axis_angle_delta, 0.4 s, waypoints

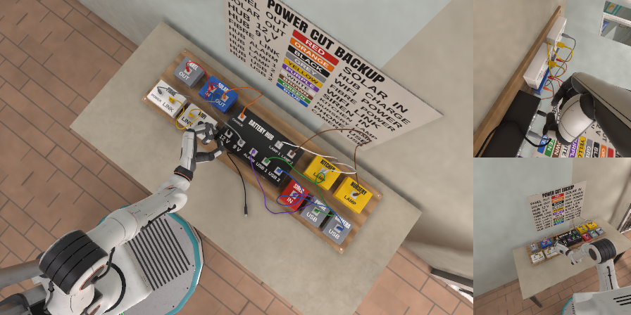R 670 248 115, 94 -6 -33, 7 100 1, 8, tips 24 46 155, 25 88 157, 9 61 105, -14 57 94, -30 55 84. Base. Camera 592 -3 1277, 7 13 -99, 86 -51 0

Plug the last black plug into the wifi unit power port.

position: -3.3 -0.5 3.3; rotation: 0.82 -0.01 0.57 6.4; gripper: 0.7; thumb: -0.1 0.0 0.0; index: 0.0 -0.1 0.0; middle: 0.0 0.0 0.0; ring: 0.0 0.0 0.0; little: 0.0 0.0 0.0
base: 0.0 0.0 0.0
